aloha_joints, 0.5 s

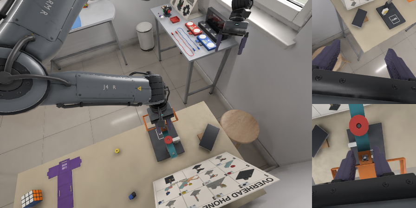R joints 53 76 -106 125 -41 -52 -17, 271 -380 230, 24 -21 -95, -65 -76 0, 38. L joints 13 45 -34 118 -59 -15 -139, 373 82 334, 15 -71 -69, -98 -21 0, 94. Torso joints 657. Base. Camera 407 -561 818, -34 39 -86, 85 51 -10
[0.221, 0.793, -0.593, 2.061, -1.032, -0.253, -2.424, 1.00, 0.927, 1.332, -1.849, 2.186, -0.722, -0.910, -0.297, 0.40, 0.657, 0.000, 0.000, 0.000]

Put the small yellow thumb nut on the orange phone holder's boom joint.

[0.219, 0.792, -0.594, 2.062, -1.031, -0.255, -2.425, 1.00, 0.946, 1.434, -1.829, 2.284, -0.771, -0.897, -0.309, 0.47, 0.657, 0.000, 0.000, 0.000]
